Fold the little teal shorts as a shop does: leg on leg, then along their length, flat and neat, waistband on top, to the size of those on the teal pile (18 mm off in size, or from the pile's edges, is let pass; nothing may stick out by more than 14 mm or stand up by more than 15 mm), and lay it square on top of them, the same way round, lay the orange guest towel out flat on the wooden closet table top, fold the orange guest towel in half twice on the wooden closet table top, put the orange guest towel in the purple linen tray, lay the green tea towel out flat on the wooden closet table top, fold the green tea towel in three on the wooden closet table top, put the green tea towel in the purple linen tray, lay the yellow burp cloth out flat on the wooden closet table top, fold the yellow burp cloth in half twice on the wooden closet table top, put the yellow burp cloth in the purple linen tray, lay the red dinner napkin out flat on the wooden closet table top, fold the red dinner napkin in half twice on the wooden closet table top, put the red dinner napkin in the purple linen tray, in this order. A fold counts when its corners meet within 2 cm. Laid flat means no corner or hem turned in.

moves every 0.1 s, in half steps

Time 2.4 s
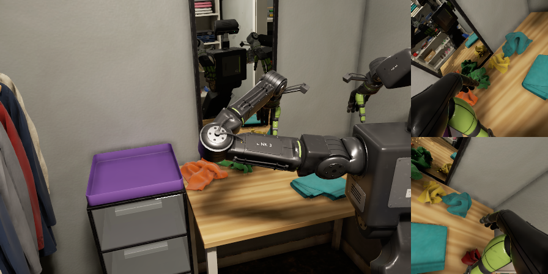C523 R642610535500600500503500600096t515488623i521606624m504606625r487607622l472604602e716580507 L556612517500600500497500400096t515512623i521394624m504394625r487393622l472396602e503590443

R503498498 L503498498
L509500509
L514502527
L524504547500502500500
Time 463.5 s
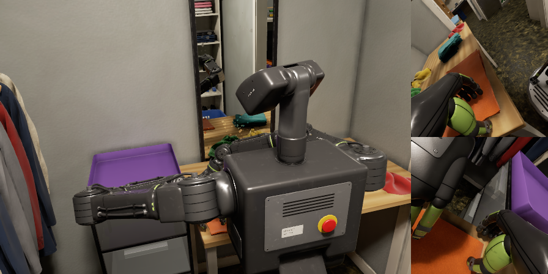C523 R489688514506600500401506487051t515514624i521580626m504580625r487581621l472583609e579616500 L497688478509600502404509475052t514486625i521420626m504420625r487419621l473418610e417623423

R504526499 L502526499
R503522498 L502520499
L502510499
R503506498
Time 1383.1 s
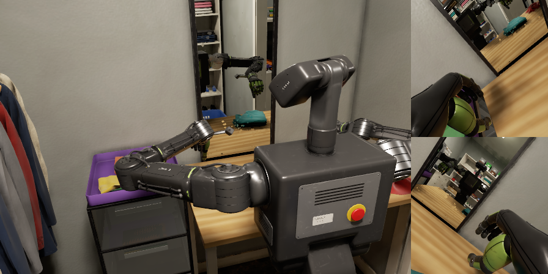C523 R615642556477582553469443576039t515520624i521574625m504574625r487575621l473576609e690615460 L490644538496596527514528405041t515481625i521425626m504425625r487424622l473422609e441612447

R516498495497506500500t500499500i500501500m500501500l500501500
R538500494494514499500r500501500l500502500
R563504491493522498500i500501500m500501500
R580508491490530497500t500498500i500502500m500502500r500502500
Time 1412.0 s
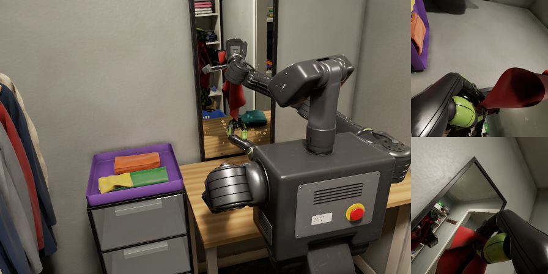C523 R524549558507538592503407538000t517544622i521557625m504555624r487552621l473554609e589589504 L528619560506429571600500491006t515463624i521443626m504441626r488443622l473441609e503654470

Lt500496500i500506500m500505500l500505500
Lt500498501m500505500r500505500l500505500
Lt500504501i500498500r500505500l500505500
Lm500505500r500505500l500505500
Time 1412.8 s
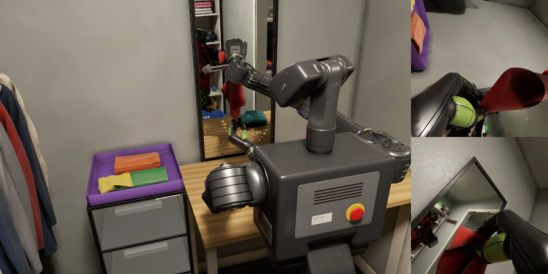C523 R524549558507538592503407538000t517544622i521557625m504555624r487552621l473554609e589589503 L528619560506429571600500491000t515461624i521445625m504452625r487453622l473451609e503654470

Lt505466483i499518492m501506495
hold
Ll500501500
hold
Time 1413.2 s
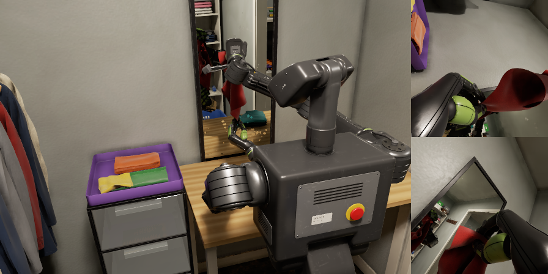C523 R524549558507538592503407538000t517544622i521557625m504555624r487552621l473554609e589589503 L528619560506429571600500491000t516456623i523445625m504452624r487453622l473450609e503654470

hold
hold
Lm500507496
hold
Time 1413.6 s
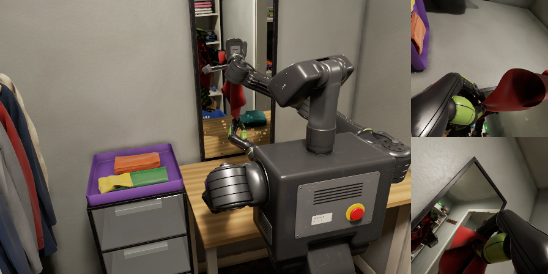C523 R524549558507538592503407538000t517544622i521557625m504555624r487552621l473554609e589589503 L528619560506429571600500491000t516456623i523445625m504452624r487453622l473450609e503654470

hold
R507500500500496500500 L501492494502502503500
R516502505500492500500e530500510 L499486488503506508500i497518492m502506497
R527506510500488500500e553500515 L500476483505510511500
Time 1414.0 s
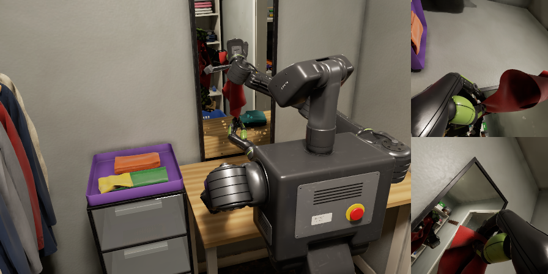C523 R525550559504538592502407538000t517544622i521557625m504555624r487552621l473554609e592589505 L528618559510429570599502489000t516455623i525446625m503453623r487453622l473451609e500654470

R534510512500482500500e566510519 L500470480506514515500
R539512513500478500500e570522521 L501466477506516518500i491513494
R539512513500478500500e567528518 L501470477506516518500
R538512514500480500500e564528513 L502470479507516517500t504474485
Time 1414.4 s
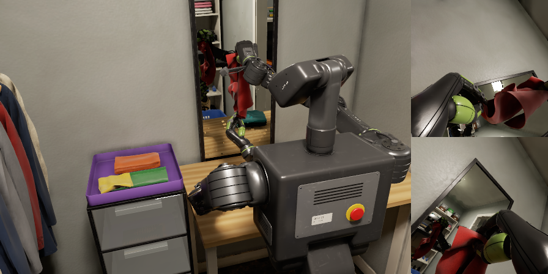C523 R532553562491537592496407537000t517544622i521557625m504555624r487552621l473554609e606593509 L529611555525428565597515478000t513452622i522446625m504449626r487453622l473451609e490653468

R533514515500480500500e554538510 L501474482509516519500i498518492
R532510514500480500500 L500474483509516519500m501511494
R531512515500480500500 L498478484507514517500
R531514515500478500500 L501480484507516517500
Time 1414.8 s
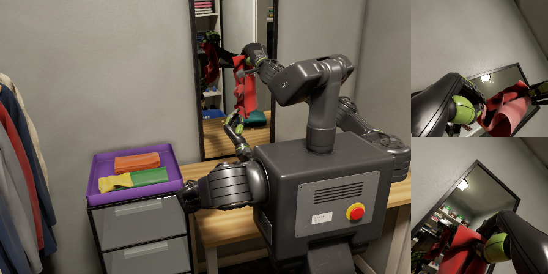C523 R539556566477538590490407536000t517544622i521557625m504555624r487552621l473554609e618600510 L530607551542429557591528469000t514453622i522446625m505449626r487453622l473451609e480650467

R531512515501478502500 L501478484507516520500
R531512515501480502500 L502482486506516518500
R529514513500480500500 L501488487507516517500
R528514512500480500500 L500492490507512520500
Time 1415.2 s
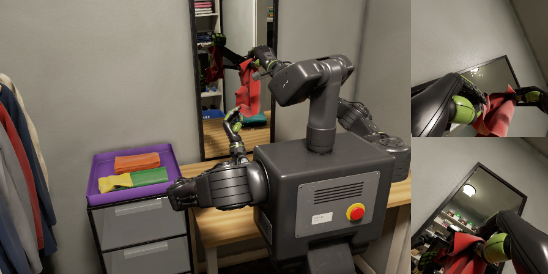C523 R544559569464537585485407534000t517544622i521557625m504555624r487552621l473554609e630605509 L531604548557433548582541460000t514453622i523446625m505449626r487453622l473451609e472645465

R527514513498482501500 L499494491504508522500
R525514511498482501500 L502494489502504526500
R524516512499484498500 L502494489501498529500
R523516511499484498500 L503496490501496529500e466472495
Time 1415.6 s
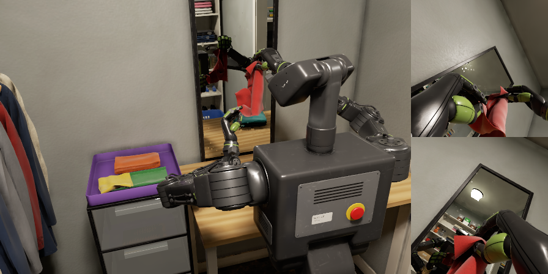C523 R549563572453538579481408533000t517544622i521557625m504555624r487552621l473554609e639608507 L531603547570445545571557459000t514452622i523446625m505449626r487453622l473451609e465641463

R520518510499484498500 L501496492500496530500
R518518511499484498500 L501496492500496530500
R518514511499484498500 L501496492501496529500
R518516511499484498500 L501498492501496529500
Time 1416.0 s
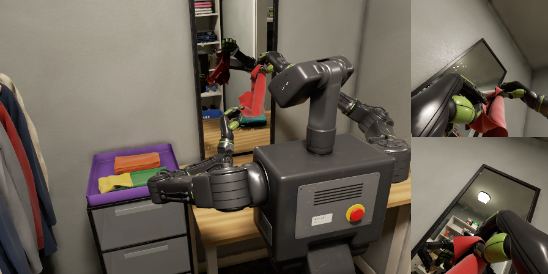C523 R553567575444540573476408531000t517544622i521557625m504555624r487552621l473554609e646608504 L532604545579461547559571461000t514452622i523446625m505448626r487453622l473451609e458635461

R518518511500484500500 L504500492500496530500
R517518510500484500500 L502502493500494530500
R516518508497486500500 L502504493500494530500
R514514505497488500500 L504502495502496526500
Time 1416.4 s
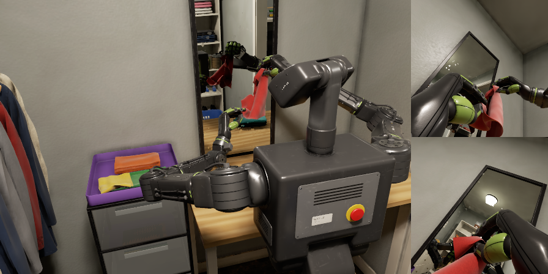C523 R556571577436540566472408529000t517544622i521557625m504555624r487552621l473554609e652606502 L533605545584479551543582462000t514452622i523446625m505448626r487453622l473451609e453631458

R510510503500490500500 L502502496501498519500
R506504501500494500500 L500502497500500510500
L500498497
R500498497
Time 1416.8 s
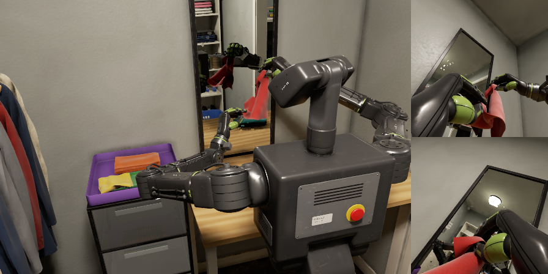C523 R558573578433541562471409528000t517544622i521557625m504555624r487552621l473554609e655604501 L533606544585487551536586463000t514452622i523446625m505448626r487453622l473451609e452629457

hold
hold
hold
hold
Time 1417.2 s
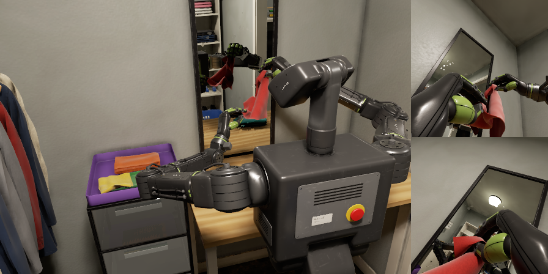C523 R558573578433541562470409528000t517544622i521557625m504555624r487552621l473554609e655604501 L533606544585487551536586463000t514452622i523446625m505448626r487453622l473451609e452629457

hold
hold
hold
hold
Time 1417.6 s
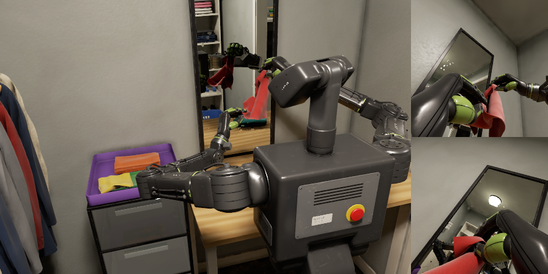C523 R558573578433541562470409528000t517544622i521557625m504555624r487552621l473554609e655604501 L533606544585487551536586463000t514452622i523446625m505448626r487453622l473451609e452629457

hold
hold
hold
hold
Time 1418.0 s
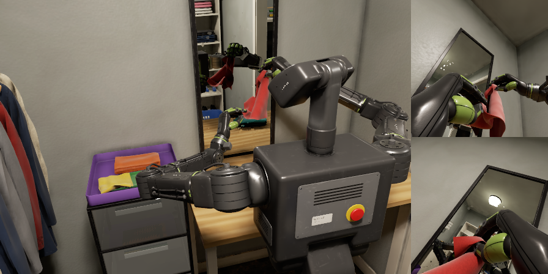C523 R558573578433541562470409528000t517544622i521557625m504555624r487552621l473554609e655604501 L533606544585487551536586463000t514452622i523446625m505448626r487453622l473451609e452629457

hold
hold
hold
R502500496 L509502491499502506500e498490501
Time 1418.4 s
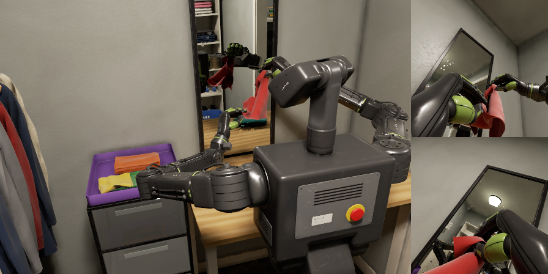C523 R558573578433541562470409528000t517544622i521557625m504555624r487552621l473554609e655604501 L533606544585487551536586463000t514452622i523446625m505448626r487453622l473451609e452629457

R503502498 L521508485499504513500e497486502
R507504500 L531514478499508518500
R510508500 L539520472498510521500
R510510500499498498500 L539518472498510524500
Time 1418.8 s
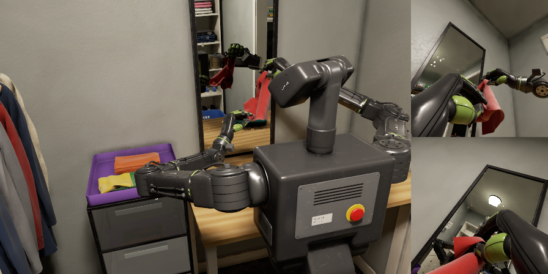C523 R559575579433541562471409528000t516544622i521557625m504555624r487552621l473554609e656604500 L540610540588497547524589460000t514452622i523446625m505448626r487453622l473451609e451626457

R507512500 L537518476497512527500
R508508501 L529514479499512526500
R508510501 L526514481498512524500
R507508500 L521512485496512525500
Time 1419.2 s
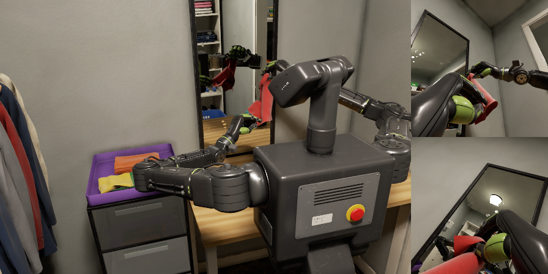C523 R561577579433542562470409528000t516544622i521557625m504555624r487552621l473554609e657604499 L547614536591515539504590457000t514452622i523446625m505448626r487453622l473451609e449621458

R506508498 L515508489497510527500
R506508498499498498500 L507506492499506526500
R506508498 L502506496499502523500
R506506498 L499506498500498520500
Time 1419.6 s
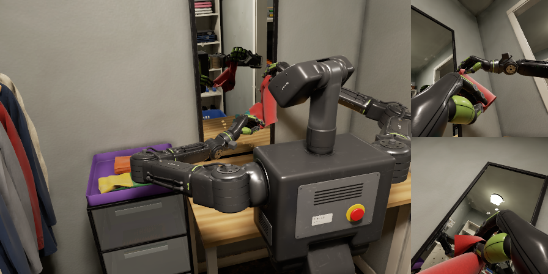C523 R563580580433542561469409529000t517544622i522557625m504555624r487552621l473554609e659603498 L549617534588532534485589456000t514452622i523446625m505448626r487453622l473451609e448614458

R507508500 L496504498500494520500
R507508500 L494504499501492522500e494482495
R506506498 L492502503501490522500
R505506496 L492502503501490522500
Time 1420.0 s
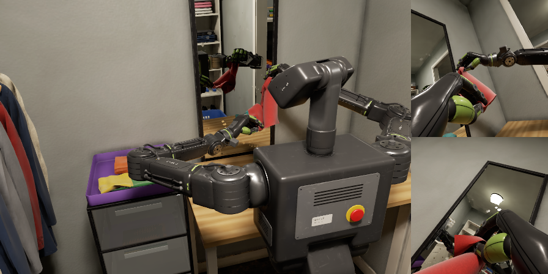C523 R564582580433543561469410529000t517544622i522557625m504555624r487552621l473554609e660604497 L547619535580545539474585455000t514452622i523446625m505448626r487453622l473451609e447611457

R503504498 L491500504501490519500
R502506499 L491498504500490517500
R500504497 L497498502500492517500
R500502497 L492498503500490517500
